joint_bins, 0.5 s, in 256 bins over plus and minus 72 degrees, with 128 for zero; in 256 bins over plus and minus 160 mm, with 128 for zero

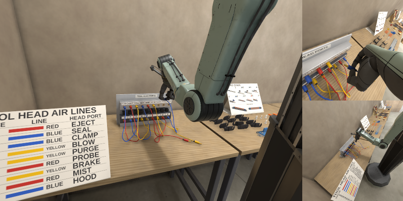R joints 46 5 110 -22 -96 66, 380 -385 214, 23 9 -97, -40 -90 -17, 1, tips 23 41 128, 24 68 130, 8 54 76, -13 52 67. Torso joints 831. Base. Camera 103 386 491, 41 -85 -32, -89 -45 6

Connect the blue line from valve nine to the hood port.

130 135 111 131 127 146 0 128 128 128 128 128 128 128 128 128 128 128 128 128 128 128 128
